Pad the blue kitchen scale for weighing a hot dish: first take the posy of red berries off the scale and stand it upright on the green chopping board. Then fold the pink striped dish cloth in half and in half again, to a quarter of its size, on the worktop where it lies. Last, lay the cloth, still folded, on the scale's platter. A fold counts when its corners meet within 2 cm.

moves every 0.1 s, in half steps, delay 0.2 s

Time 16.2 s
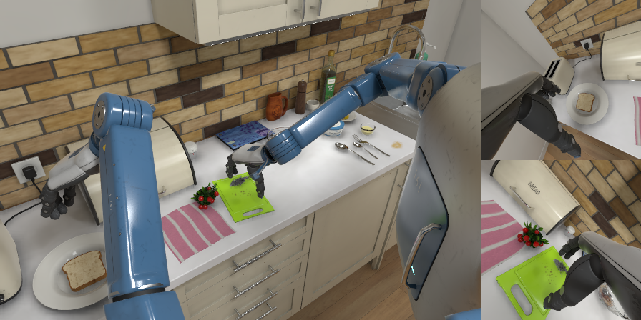C535 R503695492500598521428486567116t521498677i534635679m509636678r486557594l469555585e617608519 L417634397500600499598500482136t521515675i530352677m506351678r482350673l460353646e477627296

R499484463516468484500t500501500i500500499r500499500l501500500
R497486466514466483500i500498500m500499500r500500501l500500501
R492488470514466483500t500505500i500496501m500497500r500500499l500500499
R492492470516468484500t500499499i500499500m500499500r500500501l500500501
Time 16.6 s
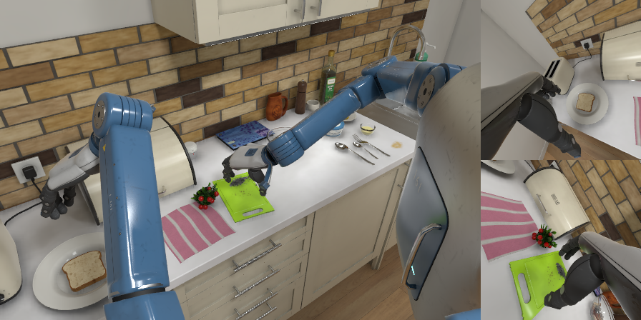C535 R503691485505595532413488548109t521503678i534633678m509633678r486557592l470556583e615610519 L417634397500600499598500482136t521515675i530352677m506351678r482350673l460353646e477627297

R489494470520470489500r500500501l500500501
R488496472522470496500m500501500
R487500474526470501500i500501500
R487506476528470502500l501500500
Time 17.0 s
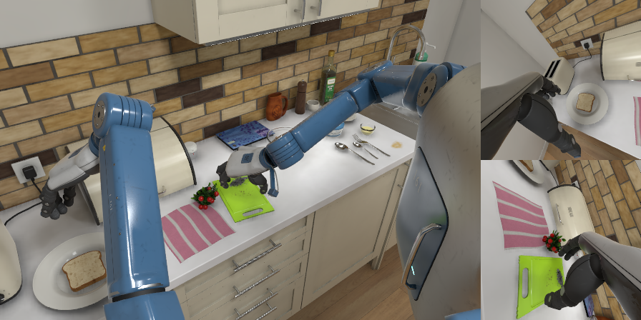C535 R501690480506589545403494525108t521502677i534631678m509631678r486557594l469555585e611614518 L417634397500600499598500482136t521515675i530352677m506351678r482350673l460353646e477627297

R485508480528470502500
R480510483525470503500
R475512483525470503500
R474514484527470504500
